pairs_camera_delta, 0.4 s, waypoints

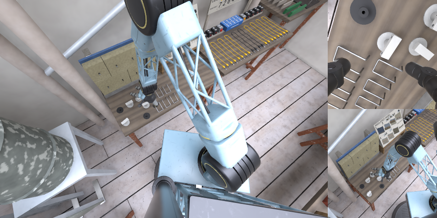R -118 -59 999, -12 25 96, -82 -57 5, 82, tips 0 -60 176, 30 124 158, 0 45 178, -30 125 157. Base. Camera 1015, 0 -42 -91

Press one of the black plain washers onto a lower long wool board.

position x=-18 y=+79 z=+21 rotation rx=-9.1 ry=+3.9 rz=-8.9 grip=-30 thumb thumb_x=+0 thumb_y=+14 thumb_z=+0 index index_x=+0 index_y=+0 index_z=+0 middle middle_x=+0 middle_y=-18 middle_z=+0 ring ring_x=+0 ring_y=+0 ring_z=+0 | base forward=+0 left=+0 turn_left=+0.0
